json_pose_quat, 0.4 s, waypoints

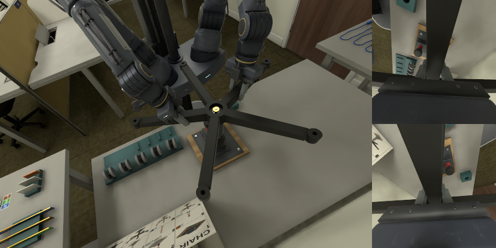R 408 -225 956, 21 37 -91, -87 49 -1, 32. L 451 -20 955, 3 -26 -96, 99 11 0, 32. Base. Camera 756 -364 1426, -56 22 -80, 57 80 -18
{"right": {"position": [0.408, -0.225, 0.956], "rotation": [0.189, -0.492, 0.843, 0.107], "gripper": 0.032}, "left": {"position": [0.451, -0.020, 0.955], "rotation": [0.101, 0.661, 0.738, -0.087], "gripper": 0.032}, "base": [0.000, 0.000, 0.000]}

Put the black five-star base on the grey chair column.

{"right": {"position": [0.408, -0.225, 0.942], "rotation": [0.192, -0.493, 0.842, 0.105], "gripper": 0.000}, "left": {"position": [0.451, -0.020, 0.943], "rotation": [0.105, 0.660, 0.739, -0.085], "gripper": 0.000}}
